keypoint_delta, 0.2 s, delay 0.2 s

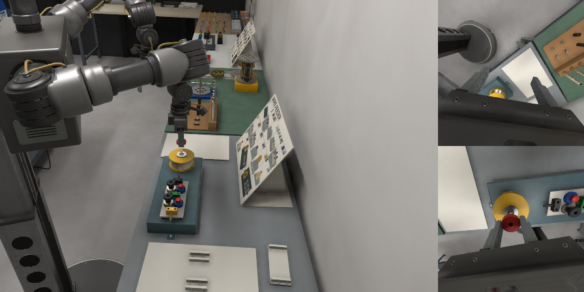R -116 688 1088, 0 100 0, 11 0 -99, 37. L -261 568 1312, 0 100 0, 78 0 62, 90. Camera 1705, 2 54 84, 100 -4 0

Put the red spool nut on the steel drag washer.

R499518500502501495500501504 L500500500
